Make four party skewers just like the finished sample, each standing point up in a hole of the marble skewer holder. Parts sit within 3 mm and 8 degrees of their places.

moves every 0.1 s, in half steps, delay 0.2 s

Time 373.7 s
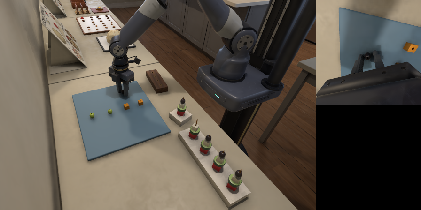C543 R470646430500600500581500441027e522521436

hold
R502500500500500500497
hold
R500498500500500502497
hold
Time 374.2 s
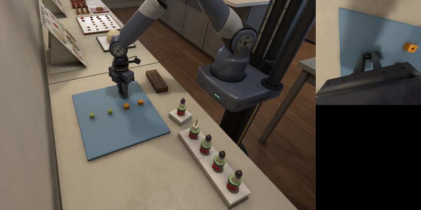C543 R470646430500600500581499441021e522521436

R501498502500500500497
hold
hold
hold
R500486500
R500472500
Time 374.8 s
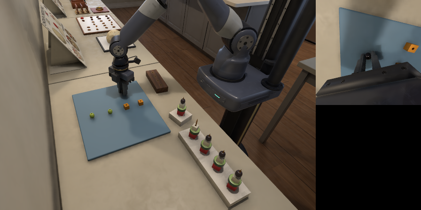C543 R470646430500600500581500441019e522520436

R500460500
R502456500
R507452496
R518452486
R529462472
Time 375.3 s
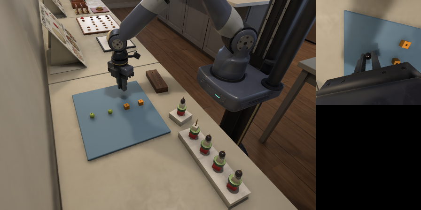C543 R470636430500600500581500441019e527514436

R541472460
R548478456
R553480453
R555480450
R556478446
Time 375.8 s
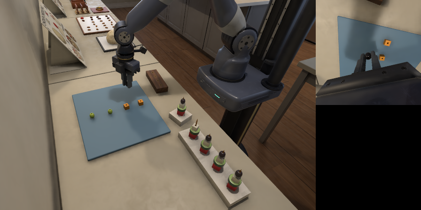C543 R480628420500600500581500441019e537507431

R559478442
R562478441
R562476441
R562476441
R562478441
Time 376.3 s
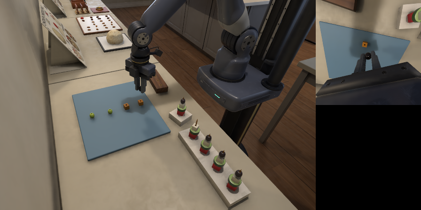C543 R497622403499600500581500441019e549500425

R560478440
R560480440
R558480440
R555480443
R554478447
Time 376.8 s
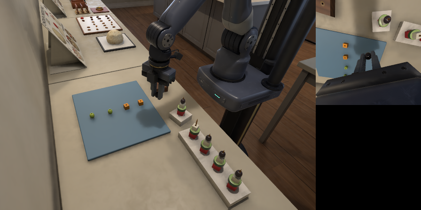C543 R512617388499600500581500441019e560496420

R559482453
R562490457
R561494461
R559496467
R557498471
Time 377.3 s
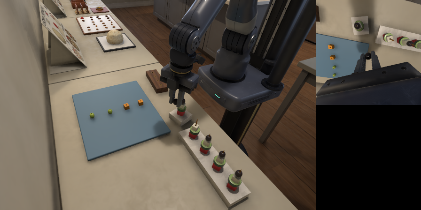C543 R528613374499600500581500441019e569494417

R551500475
R542506479
R533512481
R519520488
R507524498
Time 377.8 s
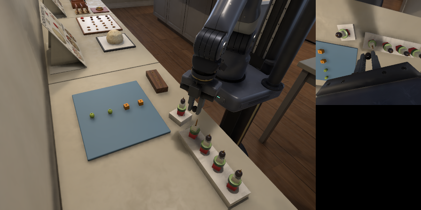C543 R542614366499600500581500441019e573494414

R500518502
R500506502
hold
R501500502
hold
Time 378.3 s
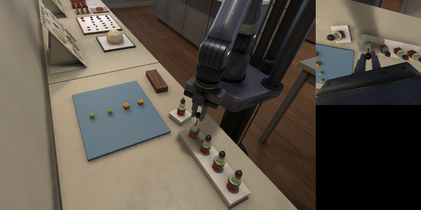C543 R543618365500600500581500441019e572495412

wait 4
R498498501
hold
hold
hold
R500500502
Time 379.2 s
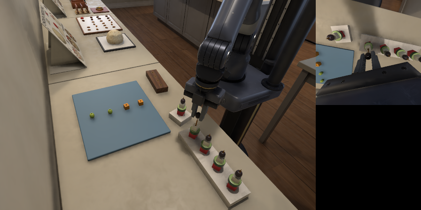C543 R543618365500600500581500441019e572495412

R500502502
hold
R500502502
R500502502
R500504502
R501504502
R501504502
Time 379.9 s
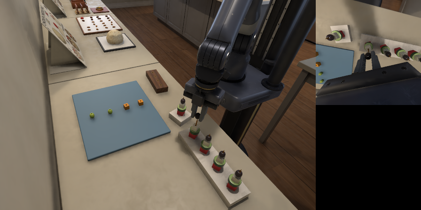C543 R543619365500600500581500441019e572495411

R501504502
R500504502
R500506502
R501508502
R501508502
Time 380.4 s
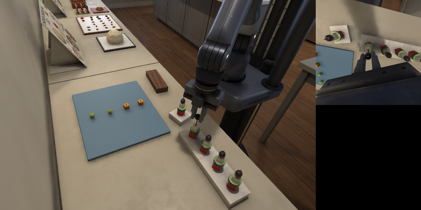C543 R543620365500600500581500441019e571496410

R500508500
R500510500
R500512500
R500510500
R500508500
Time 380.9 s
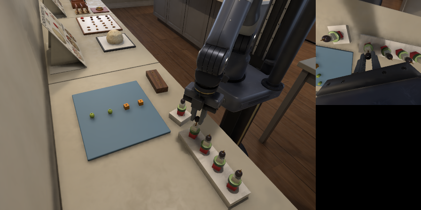C543 R543623365500600500581500441019e570497408

R500508502
R500506502
R501504502
R501502502
R499502504
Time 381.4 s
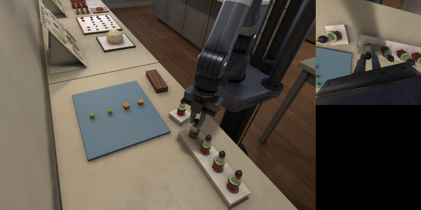C543 R543625364500600500581500441019e569498407

R499502504
R500502502
R500502502
R500502502
hold
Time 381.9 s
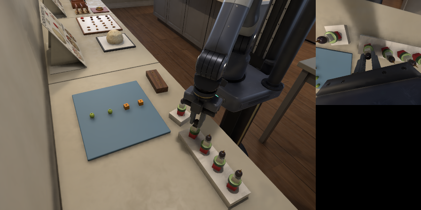C543 R543626365500600500581500441019e569498406

R500502502
R500502502
R501502502
R501502502
R501504502
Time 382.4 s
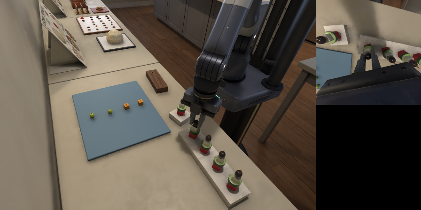C543 R543627365500600500581500441019e568499406

R500504502
R500498502
hold
hold
hold
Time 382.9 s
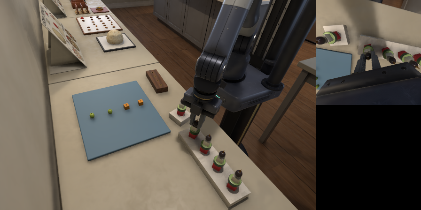C543 R543628365500600500581500441019e568499405

hold
hold
R501500502500500500512
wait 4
R500492502
R498484500
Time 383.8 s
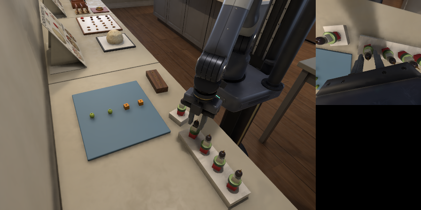C543 R544628365500600500581500441031e568499405

R500470500
R500454502500500500516
R500444502
R500442502500500500528
R500446502
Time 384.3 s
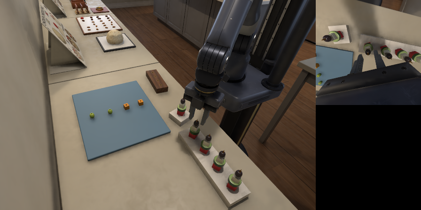C543 R543618365500600500581500441043e572495412

R500452502500500500523
R500462502
R501472502
R501486502
hold
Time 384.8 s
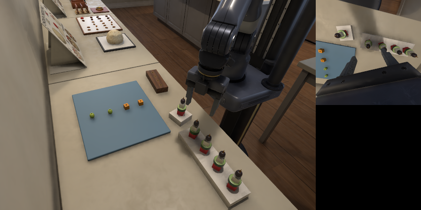C543 R543606365500600500581500441075e577492419

hold
R500498502
hold
hold
hold
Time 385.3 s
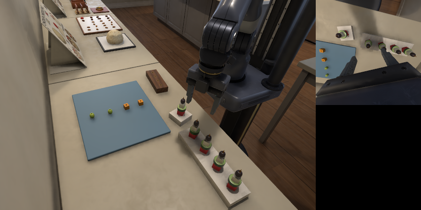C543 R543606365500600500581500441075e577492419

hold
hold
hold
hold
hold
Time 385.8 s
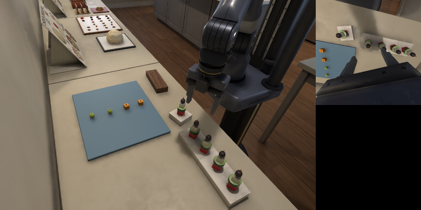C543 R543606365500600500581500441075e577492419

done
